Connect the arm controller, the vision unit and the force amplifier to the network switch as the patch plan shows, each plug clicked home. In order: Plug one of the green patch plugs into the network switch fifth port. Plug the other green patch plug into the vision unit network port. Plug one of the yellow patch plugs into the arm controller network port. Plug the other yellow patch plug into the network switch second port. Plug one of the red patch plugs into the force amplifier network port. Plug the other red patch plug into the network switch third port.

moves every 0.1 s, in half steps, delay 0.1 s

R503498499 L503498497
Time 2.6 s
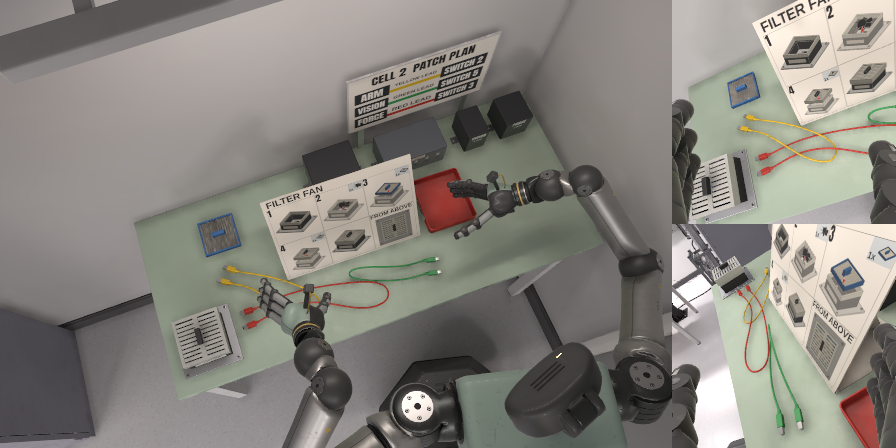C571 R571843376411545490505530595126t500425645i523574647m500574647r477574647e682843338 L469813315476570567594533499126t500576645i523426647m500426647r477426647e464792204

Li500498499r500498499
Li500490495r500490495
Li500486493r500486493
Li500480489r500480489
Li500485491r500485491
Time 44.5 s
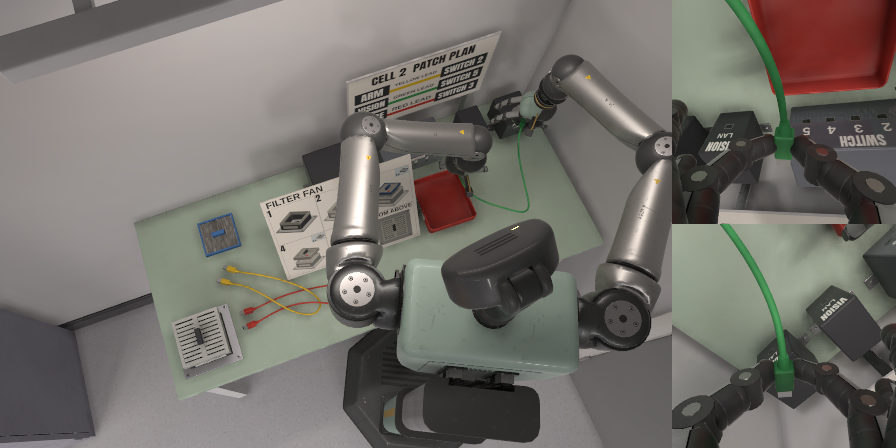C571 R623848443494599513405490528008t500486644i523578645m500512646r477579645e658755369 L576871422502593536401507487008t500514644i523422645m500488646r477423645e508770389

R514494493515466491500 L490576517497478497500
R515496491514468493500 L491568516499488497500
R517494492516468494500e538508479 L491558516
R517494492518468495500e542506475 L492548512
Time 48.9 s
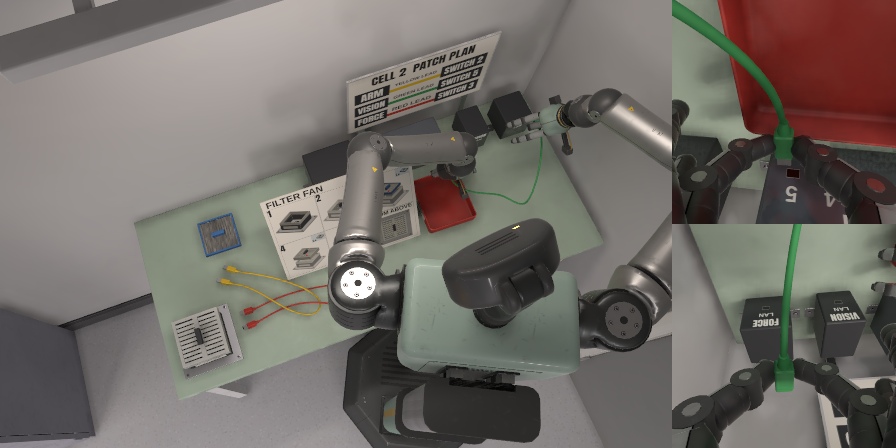C571 R632846441486591538406500466008t500486644i523578645m500512646r477579645e680754354 L574892427500594535403509477009t500514644i523423646m500487646r477423645e511784387

hold
hold
hold
hold
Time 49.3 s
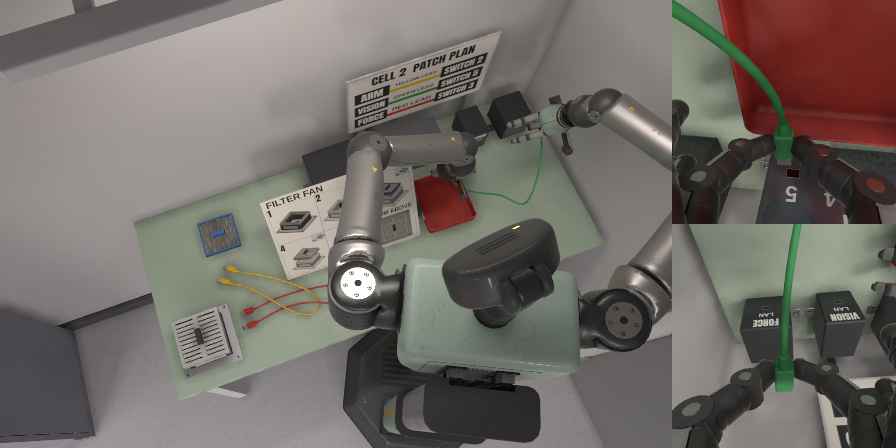C571 R632846441486591538406500466008t500486644i523578645m500512646r477579645e680754354 L574892427500594535403509477009t500514644i523423646m500487646r477423645e511784387

hold
hold
hold
hold
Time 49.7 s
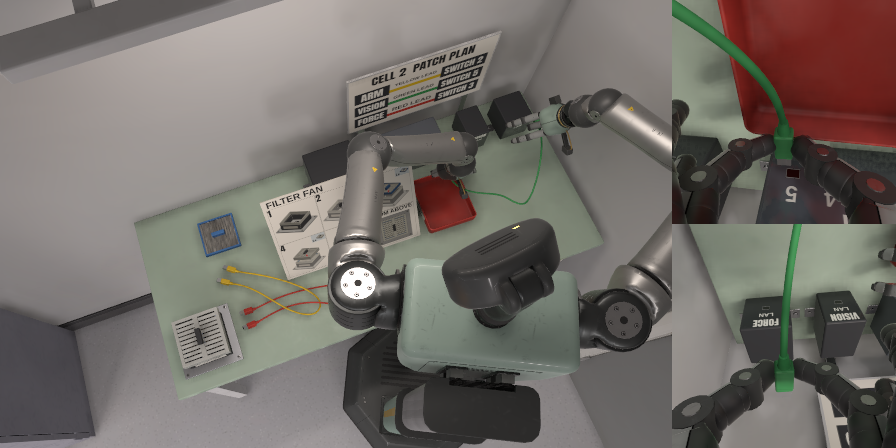C571 R632846441486591538406500466008t500486644i523578645m500512646r477579645e680754354 L574892427500594535403509477009t500514644i523423646m500487646r477423645e511784387

hold
hold
hold
hold
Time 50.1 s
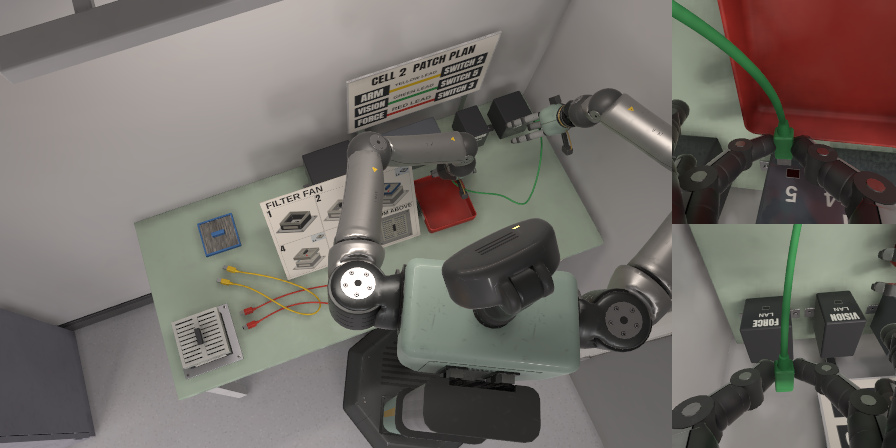C571 R632846441486591538406500466008t500486644i523578645m500512646r477579645e680754354 L574892427500594535403509477009t500514644i523423646m500487646r477423645e511784387

hold
hold
hold
hold
hold
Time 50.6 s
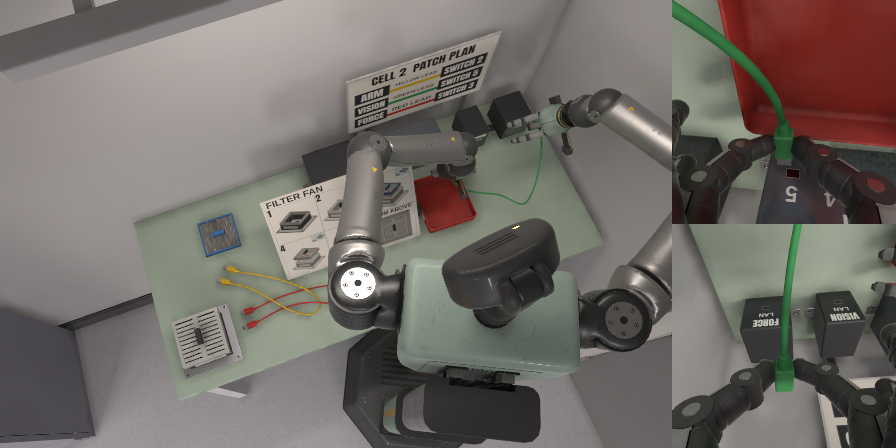C571 R632846441486591538406500466008t500486644i523578645m500512646r477579645e680754354 L574892427500594535403509477009t500514644i523423646m500487646r477423645e511784387

hold
hold
Lt500492497m500515494
hold
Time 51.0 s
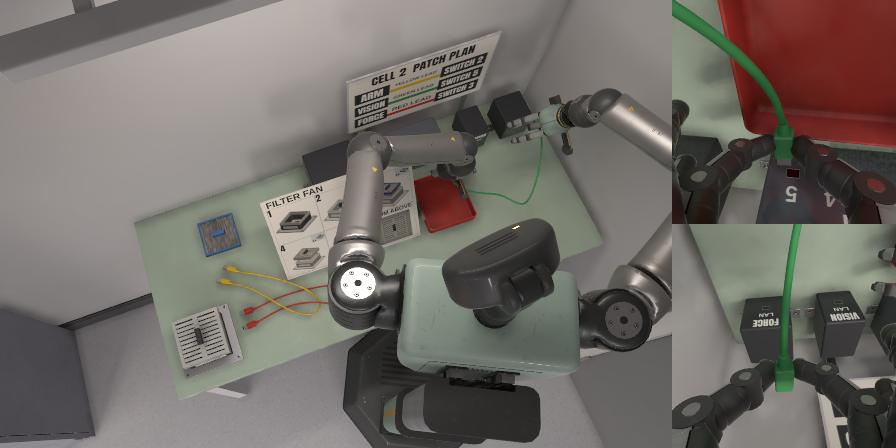C571 R632846441486591538406500466008t500486644i523578645m500512646r477579645e680754354 L574892427500594535403509477009t500514644i523423646m500487646r477423645e511784387

hold
hold
hold
hold
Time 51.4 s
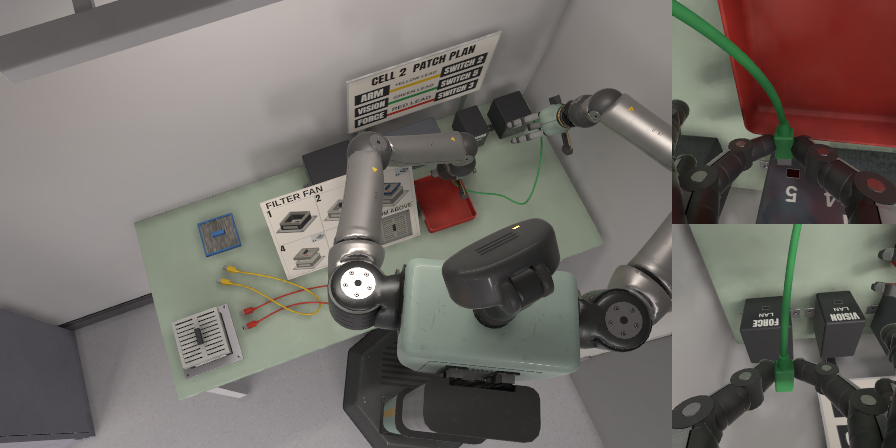C571 R632846441486591538406500466008t500486644i523578645m500512646r477579645e680754354 L574892427500594535403509477009t500514645i523423646m500487646r477423645e511784387

hold
hold
hold
hold
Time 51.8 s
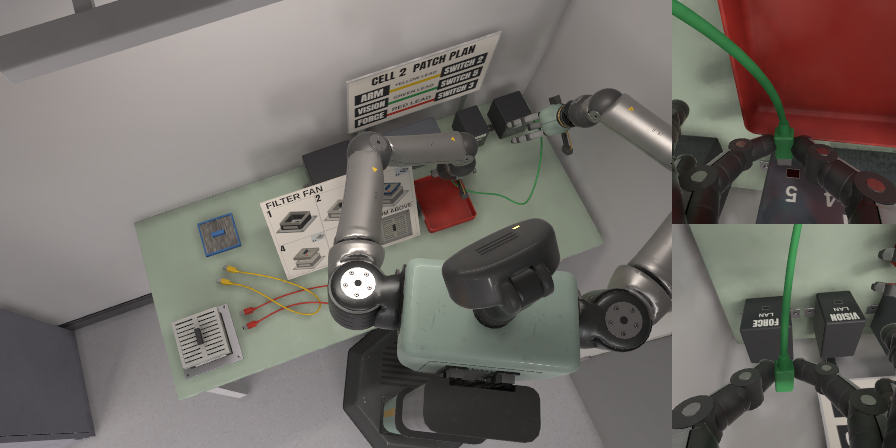C571 R632846441486591538406500466008t500486644i523578645m500512646r477579645e680754354 L574892427500594535403509477009t500514645i523423646m500487646r477423645e511784387

hold
hold
hold
hold
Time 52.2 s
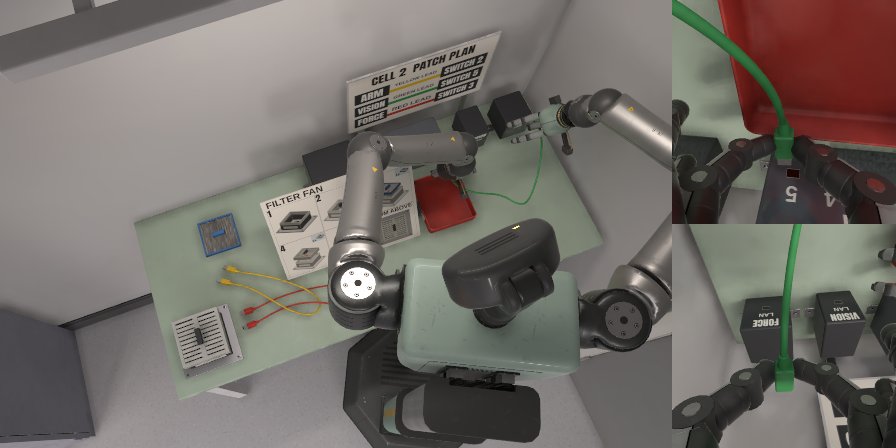C571 R632846441486591538406500466008t500486644i523578645m500512646r477579645e680754354 L574892427500594535403509477009t500514645i523423646m500487646r477423645e511784387

hold
hold
hold
hold
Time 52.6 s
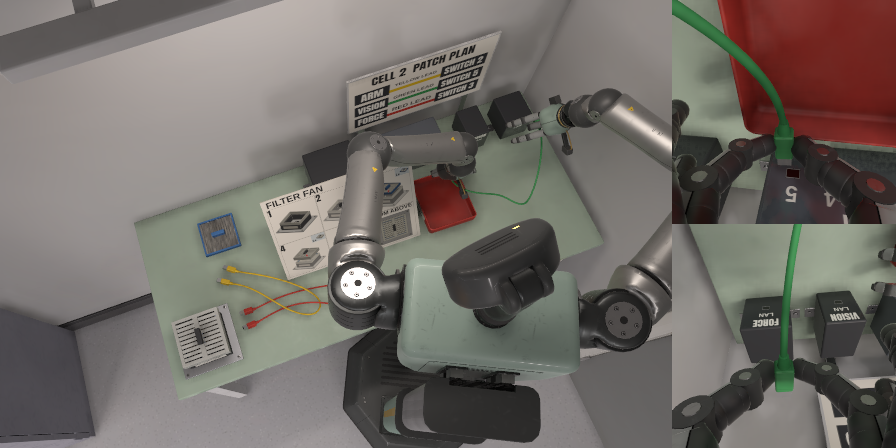C571 R632846441486591538406500466008t500486644i523578645m500512646r477579645e680754354 L574892427500594535403509477009t500514645i523423646m500487646r477423645e511784387

hold
hold
hold
hold
hold
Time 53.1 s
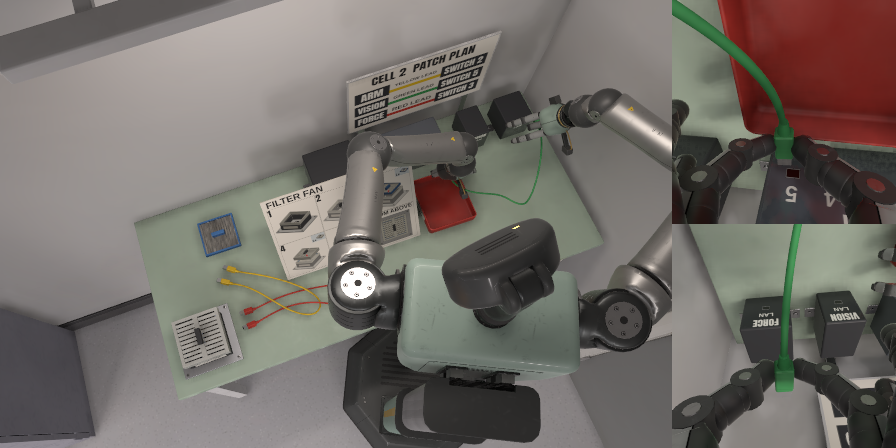C571 R632846441486591538406500466008t500486644i523578645m500512646r477579645e680754354 L574892427500594535403509477009t500514645i523423646m500487646r477423645e511784387

hold
hold
hold
hold
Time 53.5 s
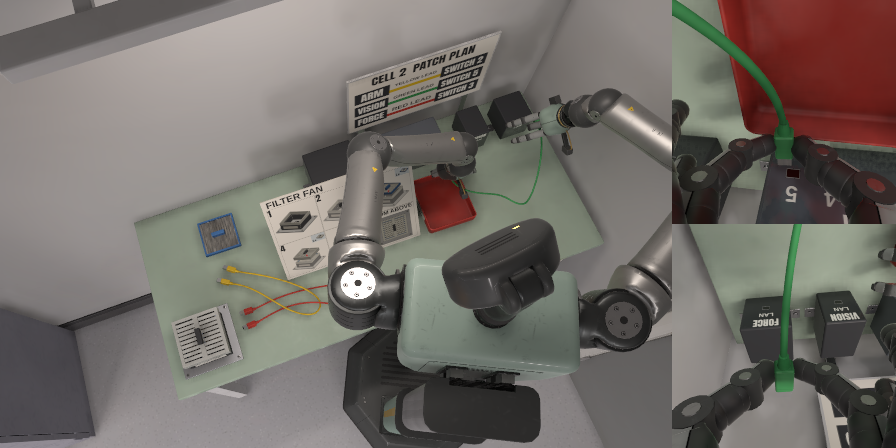C571 R632846441486591538406500466008t500486644i523578645m500512646r477579645e680754354 L574892427500594535403509477009t500514645i523423646m500487646r477423645e511784387

hold
hold
hold
hold
hold
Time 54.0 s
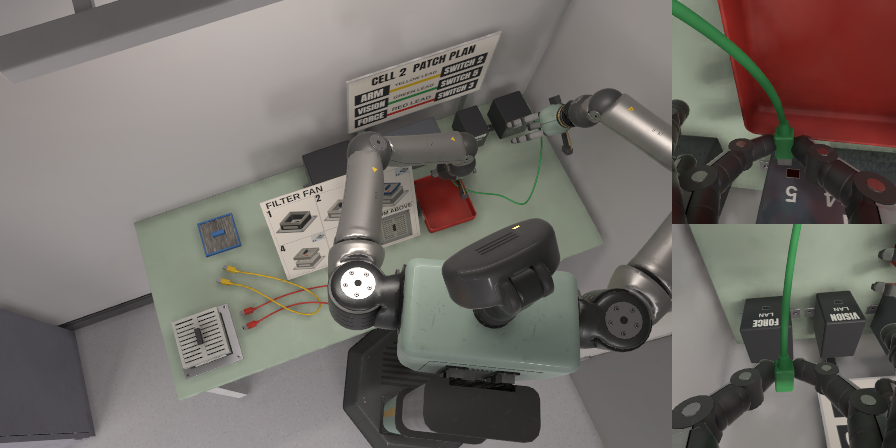C571 R632846441486591538406500466008t500486644i523578645m500512646r477579645e680754354 L574892427500594535403509477009t500514645i523423646m500487646r477423645e511784387

hold
hold
hold
hold
